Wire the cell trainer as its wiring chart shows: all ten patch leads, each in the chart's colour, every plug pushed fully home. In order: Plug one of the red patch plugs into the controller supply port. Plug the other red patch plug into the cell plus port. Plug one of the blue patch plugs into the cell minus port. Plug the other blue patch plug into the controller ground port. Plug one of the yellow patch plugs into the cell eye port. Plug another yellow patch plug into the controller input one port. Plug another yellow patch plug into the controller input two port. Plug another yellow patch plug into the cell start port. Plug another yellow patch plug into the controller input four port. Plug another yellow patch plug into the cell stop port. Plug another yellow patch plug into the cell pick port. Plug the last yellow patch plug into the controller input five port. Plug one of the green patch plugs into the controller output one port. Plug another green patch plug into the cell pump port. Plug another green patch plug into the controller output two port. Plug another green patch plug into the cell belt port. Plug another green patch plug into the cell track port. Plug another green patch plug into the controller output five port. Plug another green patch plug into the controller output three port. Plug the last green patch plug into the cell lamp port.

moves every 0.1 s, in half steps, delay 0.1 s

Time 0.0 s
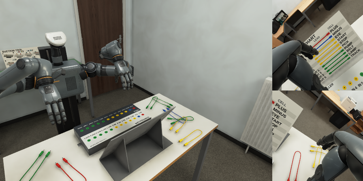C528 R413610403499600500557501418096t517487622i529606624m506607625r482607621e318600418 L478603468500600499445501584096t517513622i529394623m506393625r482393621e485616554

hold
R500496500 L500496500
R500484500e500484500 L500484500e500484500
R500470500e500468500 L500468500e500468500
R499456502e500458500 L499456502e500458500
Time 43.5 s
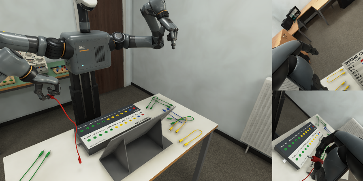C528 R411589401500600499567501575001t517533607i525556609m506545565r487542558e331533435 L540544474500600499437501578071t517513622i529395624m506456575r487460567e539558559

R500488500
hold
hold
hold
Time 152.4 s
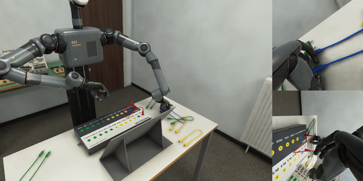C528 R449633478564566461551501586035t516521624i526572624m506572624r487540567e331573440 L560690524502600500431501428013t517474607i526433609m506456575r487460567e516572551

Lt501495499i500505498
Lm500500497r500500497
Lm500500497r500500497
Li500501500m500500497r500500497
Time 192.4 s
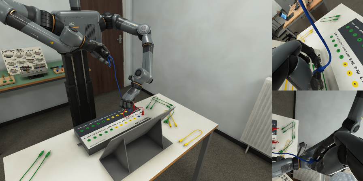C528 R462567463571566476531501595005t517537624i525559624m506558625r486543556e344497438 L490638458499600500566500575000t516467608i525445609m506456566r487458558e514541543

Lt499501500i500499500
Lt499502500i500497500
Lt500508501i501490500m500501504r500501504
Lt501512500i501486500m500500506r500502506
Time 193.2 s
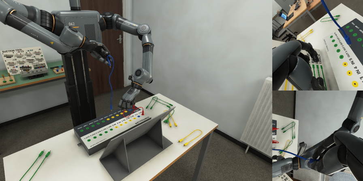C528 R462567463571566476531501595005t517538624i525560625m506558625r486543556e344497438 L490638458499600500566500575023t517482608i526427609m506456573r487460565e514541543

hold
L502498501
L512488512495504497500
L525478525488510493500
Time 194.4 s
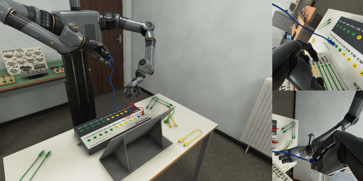C528 R462567463571566476531501595005t517538624i525560625m506558625r486543556e344497438 L498628472513594469583507555023t517481608i526426609m506456574r487460567e521538570

L476504532478518486500
L469504535478518486500
L462504535478518486500
L457506535478516486500
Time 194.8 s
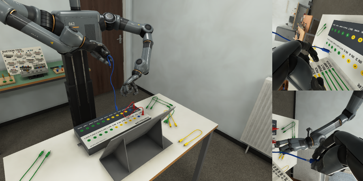C528 R462567463571566476531501595005t517538624i525560625m506558625r486543556e344497438 L493629479518586451591505542023t517481608i526426609m506456574r487460567e519544582

L449506534478516486500
L445506532478518486500
L443506528481516488500
L447506521484512492500
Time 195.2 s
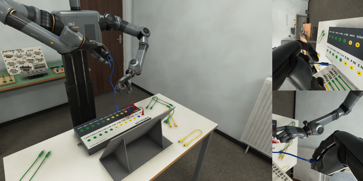C528 R462567463571566476531501595005t517538624i525560625m506558625r486543556e344497438 L482630486519575436596501529023t517481608i526426609m506456574r487460567e514551594

L457504516487510494500
L470504510491508495500
L483502504495504497500
Rt500510496i500495498
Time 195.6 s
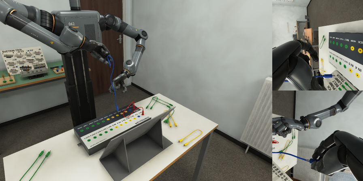C528 R462567463571566476531501595005t517538624i525560625m506558625r486543556e344497438 L474631488517568429597499523023t517481608i526426609m506456574r487460567e510557599

hold
L500500500
hold
hold
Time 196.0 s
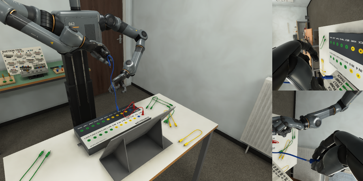C528 R462567463571566476531501595005t517537624i525559624m506558625r486543556e344497438 L473631488517568428597499523023t517481608i526426609m506456574r487460567e510557600

hold
Lt500502503i500496505m500500504
Lt500510511i501486513m500498521
Lt500522515i502475514m500477542
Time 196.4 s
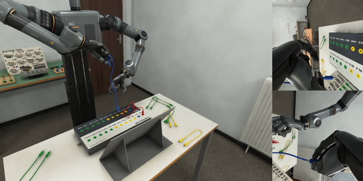C528 R462567463571566476531501595005t517537624i525559624m506558625r486543556e344497438 L473631488517568428597499523026t517483610i527423613m506457577r487460567e510557600

Lt500526511i502474508m500444544
Lt500521503m500446527
Lm500464508
Li500499500m500483499
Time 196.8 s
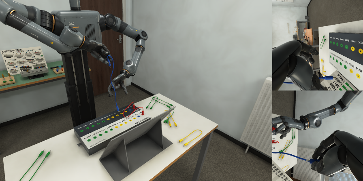C528 R462567463571566476531501595005t517537624i525559624m506558625r486543556e344497438 L473631488517568428597499523094t517510623i529395624m506405626r487460567e510557600

Lm500491499
hold
hold
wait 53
L497512493500500496500t500492502i500502501m500502500
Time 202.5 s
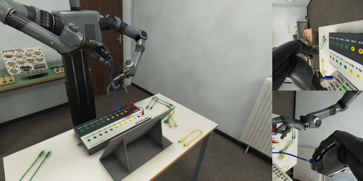C528 R462567463571566476531501595005t517537624i525559624m506558625r486543556e344497438 L473631488517568428597499523096t517512622i529394624m506393625r487460567e510557600

L494526487500500493500t500486502i499507501m500508500
L494536480502500489500t500484501i499511501m500512500
L493542472501500487500t500488500i499512500m500512500
L494542464502500485500t500490500i499511500m500512500
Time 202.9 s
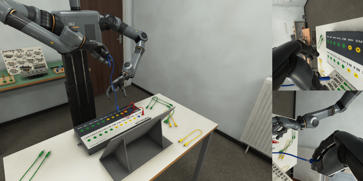C528 R462567463571566476531501595005t517537624i525559624m506558625r486543556e344497438 L472635486521567429597494523082t517500624i528402625m506400625r487460567e510560595

L495536459503500483500t500488500i499511500m500512500
L501522453502500485500i499512500m500512500
L504512451500500488500i499511500m500512500
L507504455500500493500t500497500i499510500m500511500
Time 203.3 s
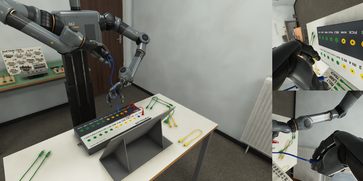C528 R462567463571566476531501595005t517537624i525559624m506558625r486543556e344497438 L472643477528565429596483522053t517486624i527417625m506416625r487460567e513560580

L509500463i500505500m500505500
L508498472t500498500i500504500m500504500
L505498480t500497500
L504498490t500500499m500501500
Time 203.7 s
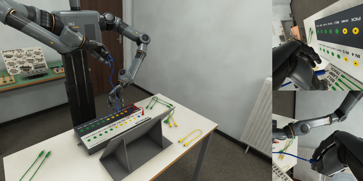C528 R462567463571566476531501595005t517537624i525559624m506558625r486543556e344497438 L474643468530564429595480522041t517483624i526426625m506425625r487460567e514560571

Lt500495499i500503499m500503499r500500499
Lt500498500i500500499m500501500r500500501
Lt500498500i500501500m500501500r500500499
Li500498501m500499501r500500501
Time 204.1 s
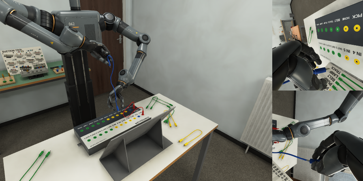C528 R462567463571566476531501595005t517537624i525559624m506558625r486543556e344497438 L474643467530564429595480523035t517480623i526429624m506428624r487460566e514560570

L500500500m500499500
Lt500496500i500504500m500505500
Li499506500
Li499506500m500505500
Lt500497500i499506500m500505500
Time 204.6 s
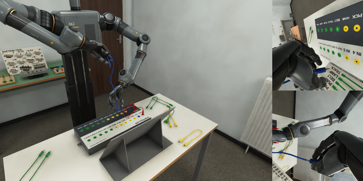C528 R462567463571566476531501595005t517537624i525559624m506558625r486543556e344497438 L474643467530564429595480523028t517476623i525432625m506432625r487460567e514560570

Lt500497501i499506500m500505500
Li499506500m500505500
Lt500496500i499506500m500505500
Lt500494500i499506500m500505500
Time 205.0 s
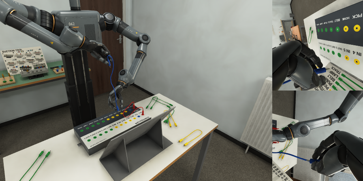C528 R462567463571566476531501595005t517537624i525559624m506558625r486543556e344497438 L474643467530564429595480523019t517473624i525439625m506437625r487460567e514560570

Lt500494500i499507500m500505500
Lt500495500i499507500m500505500
Li500504500m500505500
Lt500499500i500502499m500506500
